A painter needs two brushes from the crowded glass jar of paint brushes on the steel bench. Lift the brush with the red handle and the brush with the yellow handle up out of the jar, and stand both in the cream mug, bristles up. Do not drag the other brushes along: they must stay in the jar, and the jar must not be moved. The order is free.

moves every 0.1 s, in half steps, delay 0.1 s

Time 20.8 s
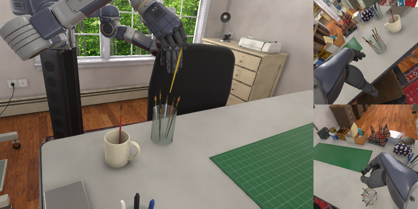C527 R515528401555574540547512413000t515538624i516556625m506544570r490540562l478540556e411530385 L512563466498600497473502596096t515512623i521394624m504394625r487393622l472396602e504560554

R434508458499520498500e438508494
R421516451499524498500e425510497
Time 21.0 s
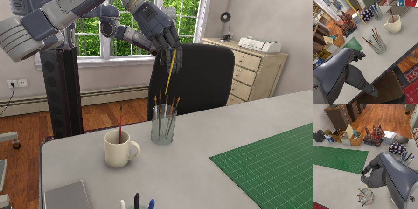C527 R509528396558573535541512409000t515538624i516556625m506544570r490540562l478540556e404531385 L512563466498600497473502596096t515512623i521394624m504394625r487393622l472396602e504560555

R418526448496526499500
R421534449496526499500
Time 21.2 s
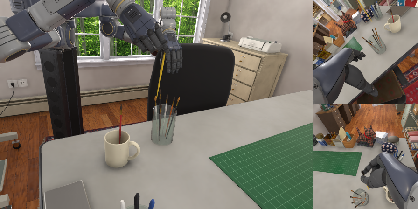C527 R500531390562573528531510406000t515538624i516556625m506544570r490540562l478540556e395534385 L512563466498600497473502596096t515512623i521394624m504394625r487393622l472396602e504560555

R425540450499526498500
R427548452499526498500e429540514 Le500498500
